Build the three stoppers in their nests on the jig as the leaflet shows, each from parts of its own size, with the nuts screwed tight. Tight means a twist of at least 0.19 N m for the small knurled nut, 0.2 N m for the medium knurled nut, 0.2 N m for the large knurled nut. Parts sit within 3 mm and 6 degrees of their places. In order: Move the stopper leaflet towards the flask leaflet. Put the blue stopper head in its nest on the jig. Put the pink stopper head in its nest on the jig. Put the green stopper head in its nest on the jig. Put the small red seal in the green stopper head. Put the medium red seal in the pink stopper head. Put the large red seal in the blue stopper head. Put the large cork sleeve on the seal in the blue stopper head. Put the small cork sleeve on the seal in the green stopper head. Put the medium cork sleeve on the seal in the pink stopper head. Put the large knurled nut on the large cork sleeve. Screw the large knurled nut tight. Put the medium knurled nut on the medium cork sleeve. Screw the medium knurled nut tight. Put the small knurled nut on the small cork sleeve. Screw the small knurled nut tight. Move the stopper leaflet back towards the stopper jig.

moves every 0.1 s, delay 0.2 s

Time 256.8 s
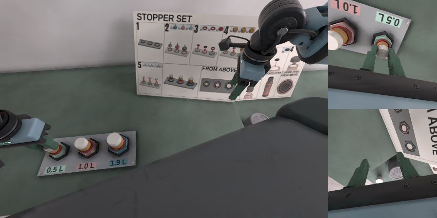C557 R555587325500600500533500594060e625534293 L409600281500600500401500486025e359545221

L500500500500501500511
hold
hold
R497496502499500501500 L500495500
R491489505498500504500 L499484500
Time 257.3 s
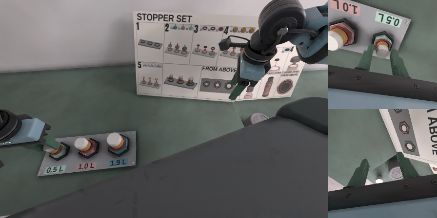C557 R555587325500600500533500594060e625534293 L409600281500600500401500487036e359545221

R484481510497500508500 L499473501500500500520
R478473514496500511500 L499464501
R474467517495499512500 L499464501
R473464517494499513500 L499472500
R474464517494499513500 L499483500
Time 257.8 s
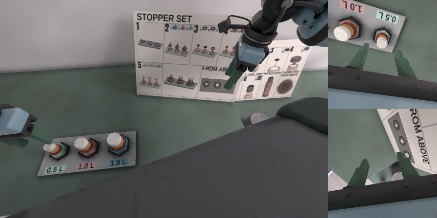C557 R547577330487599495532510594060e622532296 L408587281500600500401500487056e359541222

R474465518494500513500e486489512 L500493500
R474466518494500514500e485489512
R475465517495499514500e484490512
R476464517495499513500
R476464518494500513500
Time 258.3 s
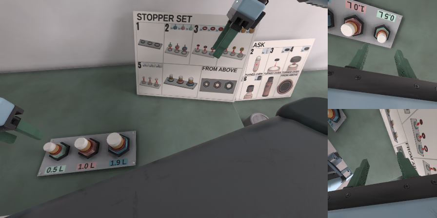C557 R533558340462591483526528593060e614526303 L408581281500600500401500487056e359538223

R477465522494500513500
R480467527495500513500
R484472532494500514500
R490481536494500514500
R496491540496500511500
